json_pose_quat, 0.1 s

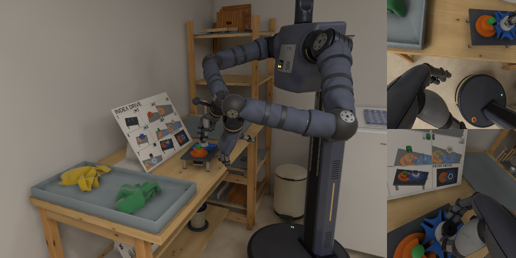R 491 -22 960, 23 1 -97, 4 -100 0, 36, tips 15 21 124, 24 72 125, 7 72 125, -10 40 66, -21 39 59. L 425 265 999, -68 -35 -64, -73 27 63, 96, tips 15 12 123, 21 -106 124, 4 -106 125, -13 -107 122, -28 -104 102. Base. Camera 749 1161 1375, -17 -94 -30, -98 19 -5
{"right": {"position": [0.491, -0.022, 0.960], "rotation": [0.002, -0.993, -0.018, -0.116], "gripper": 0.036, "thumb": [0.015, 0.021, 0.124], "index": [0.024, 0.072, 0.125], "middle": [0.007, 0.072, 0.125], "ring": [-0.010, 0.040, 0.066], "little": [-0.021, 0.039, 0.059]}, "left": {"position": [0.425, 0.265, 0.999], "rotation": [0.410, 0.594, -0.684, -0.103], "gripper": 0.096, "thumb": [0.015, 0.012, 0.123], "index": [0.021, -0.106, 0.124], "middle": [0.004, -0.106, 0.125], "ring": [-0.013, -0.107, 0.122], "little": [-0.028, -0.104, 0.102]}, "base": [0.000, 0.000, 0.000]}

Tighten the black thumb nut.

{"right": {"position": [0.490, -0.023, 0.960], "rotation": [0.027, -0.967, -0.228, -0.109], "thumb": [0.015, 0.021, 0.125], "little": [-0.022, 0.039, 0.059]}, "left": {"position": [0.424, 0.264, 0.999]}}
